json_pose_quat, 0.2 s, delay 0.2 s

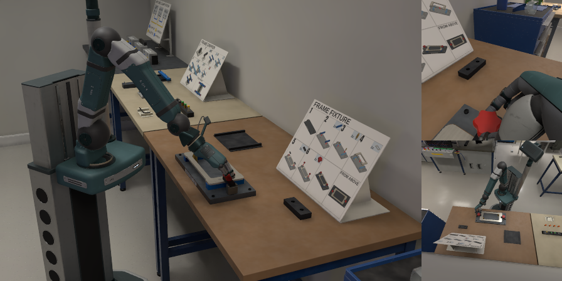R 530 146 86, 21 56 -80, 88 -47 -9, 14, tips 7 27 123, 16 68 126, 7 45 63. Base. Camera 1260 -1150 807, -49 79 -38, 85 52 0
{"arm": {"position": [0.530, 0.146, 0.086], "rotation": [0.198, -0.822, -0.476, -0.243], "gripper": 0.014, "thumb": [0.007, 0.027, 0.123], "index": [0.016, 0.068, 0.126], "middle": [0.007, 0.045, 0.063]}, "base": [0.000, 0.000, 0.000]}

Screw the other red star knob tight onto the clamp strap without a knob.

{"arm": {"position": [0.529, 0.141, 0.083], "rotation": [0.222, -0.814, -0.413, -0.344], "gripper": 0.000, "thumb": [0.026, 0.056, 0.113], "index": [0.021, 0.033, 0.111], "middle": [0.007, 0.045, 0.062]}}
